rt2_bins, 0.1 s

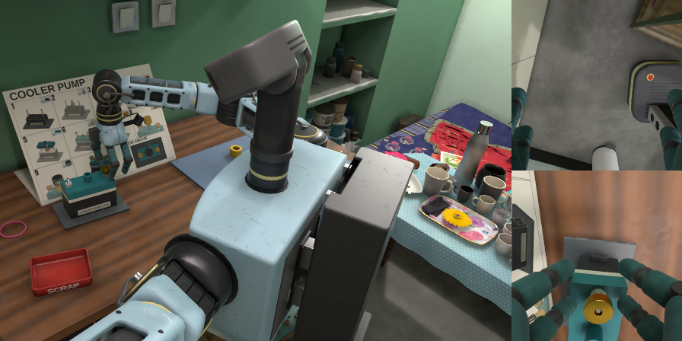R 559 -216 114, 0 -1 -100, -93 36 -1, 35, tips 18 -26 131, 19 26 131, -19 26 131, -19 -26 131. L 337 472 221, 0 0 -100, 0 -100 0, 112, tips 19 66 131, 19 -66 131, -19 -66 131, -19 66 131. Base. Camera -160 576 811, 32 -78 -55, -89 -44 11

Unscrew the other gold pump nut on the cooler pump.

0 126 130 128 128 129 93 174 128 128 128 128 128 128 128 128 128 128 128 128 128 128 128 128 128 128 0 128 128 128 128 128 128 128 128 128 128 128 128 128 128 128
